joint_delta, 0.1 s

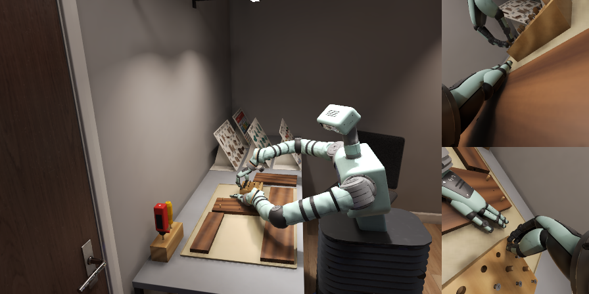R joints 70 68 -55 102 80 -70 58, 605 -232 57, 1 0 -100, 97 26 1, 2, tips 13 33 104, 20 46 105, 6 47 105. L joints 79 19 -71 73 40 -40 56, 605 -136 -27, 24 -24 -94, -66 66 -34, 24, tips 46 -88 62, 22 -120 81, 3 -129 86. Torso joints 159. Base. Camera 349 1390 821, 21 -93 -31, -98 -21 -4

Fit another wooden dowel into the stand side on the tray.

R502500500497503500497499t500505498i499497499m500498499 L485491502487468515504501t500500500m500500500 T499
